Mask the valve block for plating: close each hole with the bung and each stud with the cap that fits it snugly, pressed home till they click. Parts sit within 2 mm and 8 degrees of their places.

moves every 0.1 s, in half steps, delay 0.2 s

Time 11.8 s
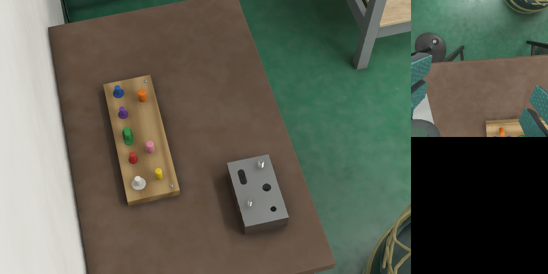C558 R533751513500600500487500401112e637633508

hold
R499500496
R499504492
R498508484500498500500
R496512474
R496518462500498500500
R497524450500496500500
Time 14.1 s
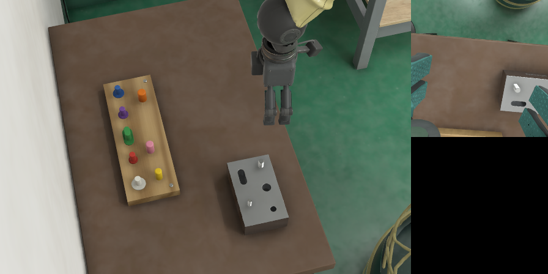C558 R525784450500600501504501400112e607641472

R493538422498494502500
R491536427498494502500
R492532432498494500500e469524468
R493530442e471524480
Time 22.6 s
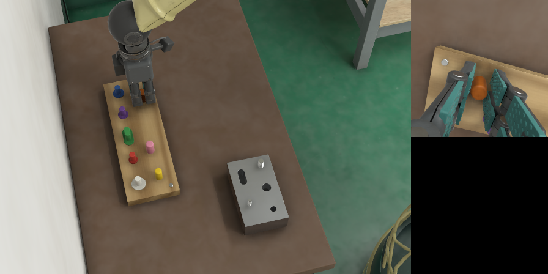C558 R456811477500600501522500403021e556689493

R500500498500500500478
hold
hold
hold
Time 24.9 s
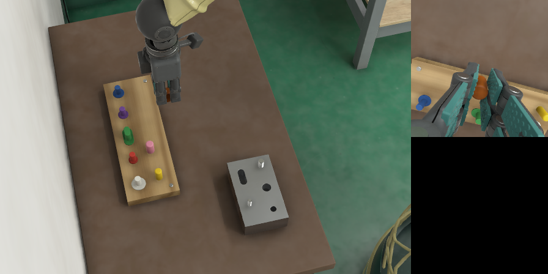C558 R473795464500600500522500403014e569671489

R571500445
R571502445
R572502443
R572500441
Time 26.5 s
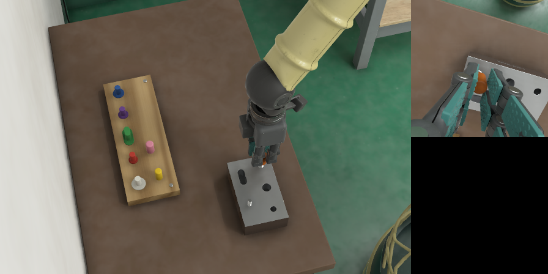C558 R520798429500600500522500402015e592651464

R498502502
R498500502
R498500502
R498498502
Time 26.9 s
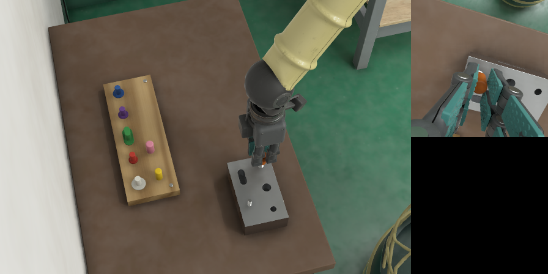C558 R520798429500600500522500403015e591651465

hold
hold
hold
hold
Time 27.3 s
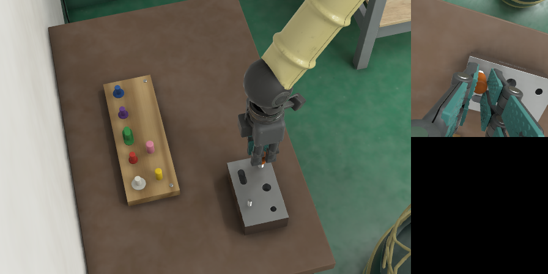C558 R520798430500600500522500403015e591651466

R500502498
R502504498
R502506498
R502506498
R500506500
R500508500
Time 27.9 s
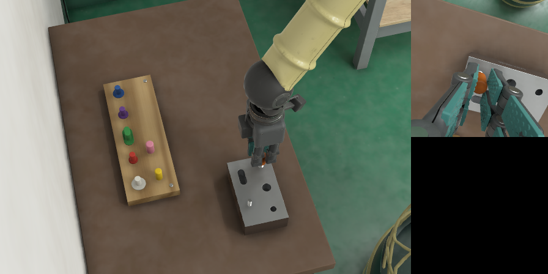C558 R520799429500600500522500403015e591651465

R498508500
R500508500
R500510500
R502512500
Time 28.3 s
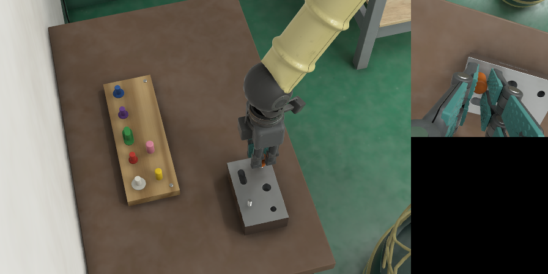C558 R520801430500600500522500402015e590652465

R502510500
R500508500
R500508500
R500510500
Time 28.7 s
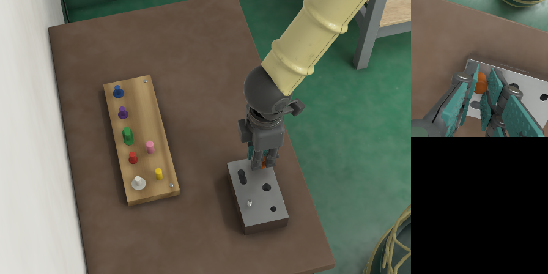C558 R520803430500600500522500402015e589653465

R498512500
hold
hold
R500514500
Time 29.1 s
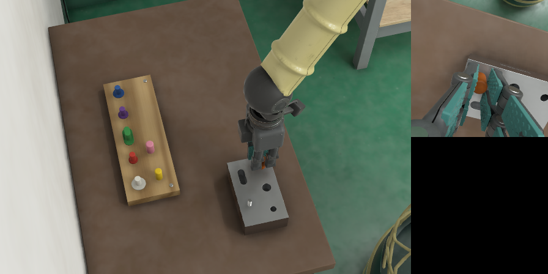C558 R520803430500600500522500402015e588653465

hold
hold
R500512500
R498508500
R498504500
R498500502
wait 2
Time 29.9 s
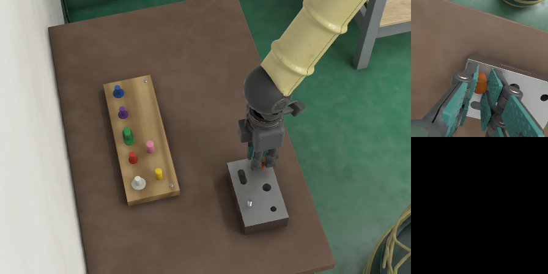C558 R520803430500600500522500402015e588653465

R500498500
R500496500
hold
hold
R500498500500500500519
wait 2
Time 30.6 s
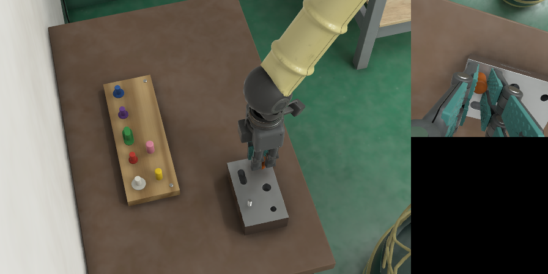C558 R520803430500600500522500403015e588653465

hold
R500500500
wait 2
R500492500
R498482500
R488470500
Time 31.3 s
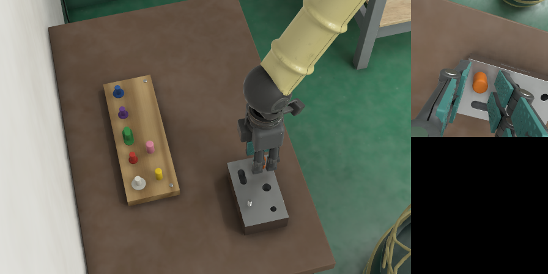C558 R520803430500600500522500403034e588653465

R470466500
R441476501
R419490498
R412500495
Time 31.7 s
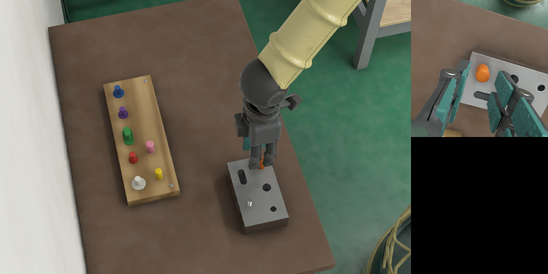C558 R517797430500600500522500403034e590652466

R414502493
R414502495
R410502495
R408502495
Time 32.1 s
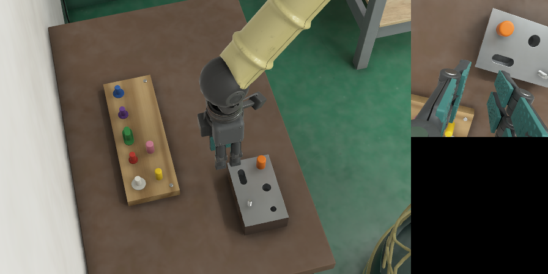C558 R499796429501600500522500403034e581659466

R408500495500500502500
R412502495
R420512496
R445530498
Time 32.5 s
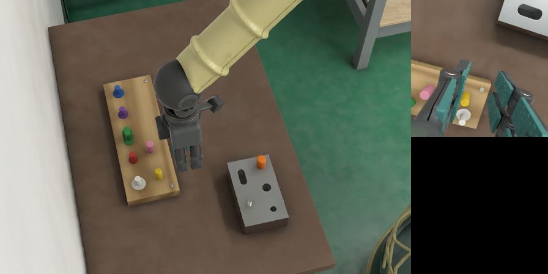C558 R479796427501600500522500403034e570670465

R472544500e472538500
R492536501e484522502
R498522500e492510501
hold
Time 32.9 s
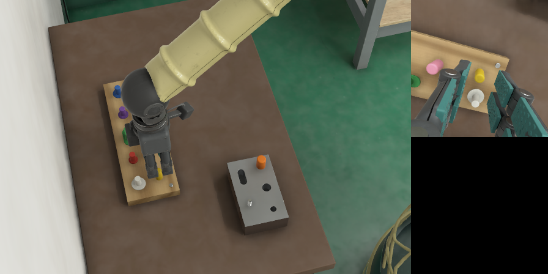C558 R467802427501600500522500402034e561681464

R502504498
hold
hold
R500502500
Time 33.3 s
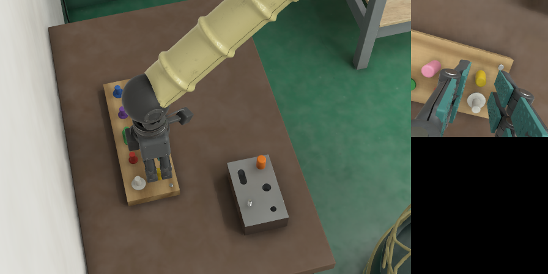C558 R467805427500600500522500403034e560682464

R500506498500500500497
R500512498
R500514498500500500497
R500514498
R500514498
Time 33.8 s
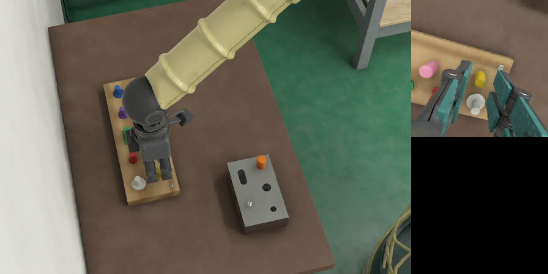C558 R466806427500600500522500403031e560683464

R500514500
R500514500500500500497
R500512500
hold
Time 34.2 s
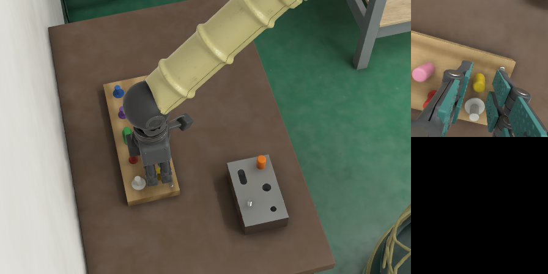C558 R466809426500600500522500403029e559684463

R500502500
R500500502500500500493
hold
R500500500500500500494
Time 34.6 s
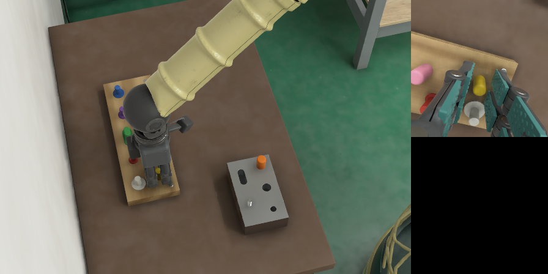C558 R466811426500600500522500403026e558685463

hold
R502498500500500500487
hold
R500500500
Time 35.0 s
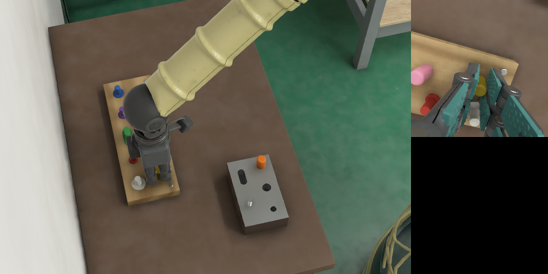C558 R466811426500600500522500403013e558685463

hold
hold
hold
R502492500
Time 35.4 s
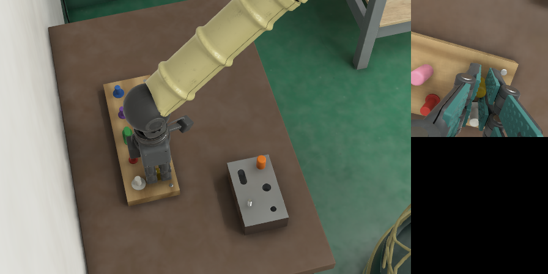C558 R466811426501600500522500403010e558685463

R502484498
R502478498
R502476500
R500474500
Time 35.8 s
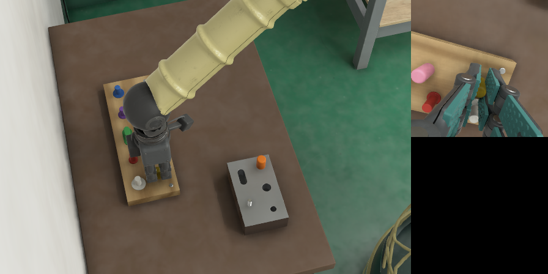C558 R467809426500600500522500403009e559684463

R498474500
R500480498
R502486498
hold
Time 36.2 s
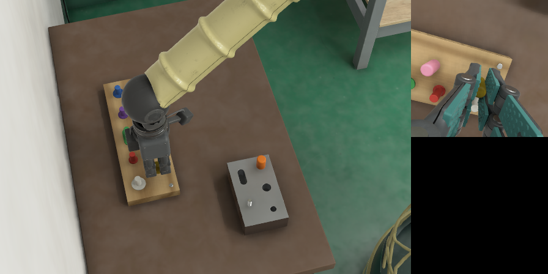C558 R466804426500600500522500403009e561682464

R500496500
hold
hold
R500490500
R504480497
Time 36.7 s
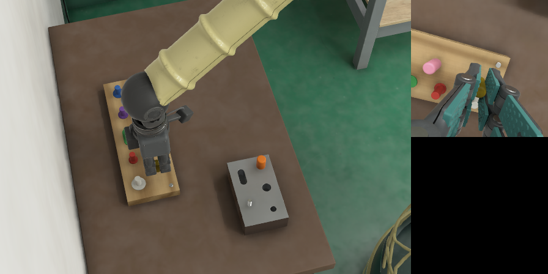C558 R467802426501600500522500403009e561681464

R517468491
R534464485
R555474478
R571488471
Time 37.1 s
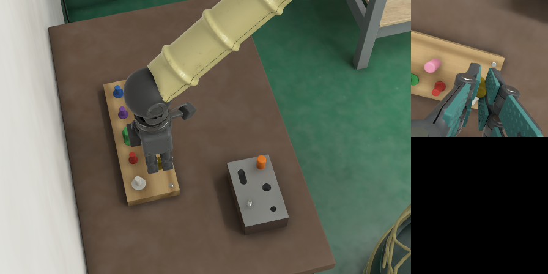C558 R469798425500600500522500403009e563678464

R582498468
R584500465
R582498464
R578498464e540466484
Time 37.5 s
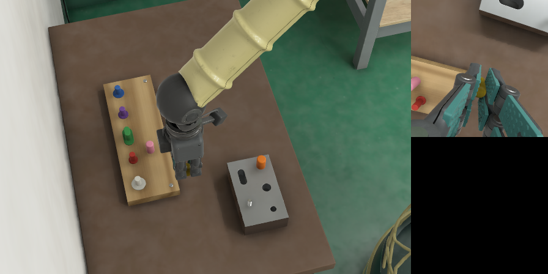C558 R485795419500600500522500403009e572668460

R580500464e540468482
R580502466e539470480
R574502469e538472480
R561502475e524480496
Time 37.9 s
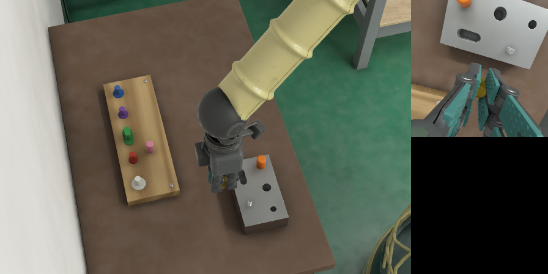C558 R502795412500600500522500403009e581660456

R536510485e502494514
R514516496e489506518
R502514500e488508512
R500504500500500500500e495502505
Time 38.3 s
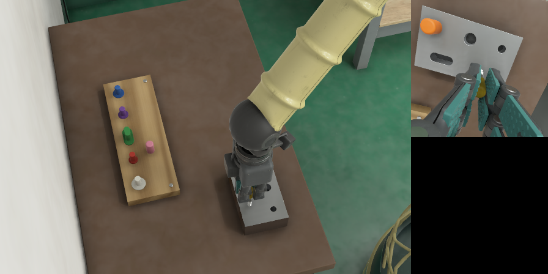C558 R513797407500600500522500403009e587656454

hold
hold
R500504498
R499506496
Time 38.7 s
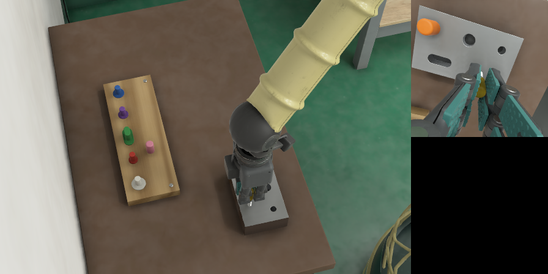C558 R513798407500600500522500403009e585657456

R499508496
R500510498
R502510500
R502506500
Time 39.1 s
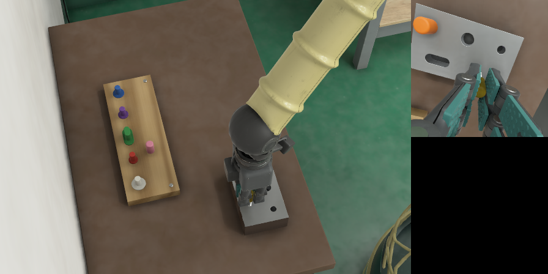C558 R513799407500600500522500403009e584658455

R502502500
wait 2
R500500500
R500502500
R498502502
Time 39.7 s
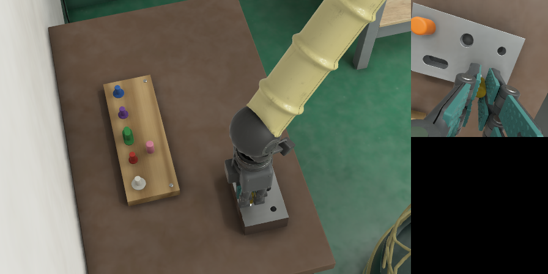C558 R513801407500600500522500403009e584658454

R498502502
R500504500
R500504500
R500506500
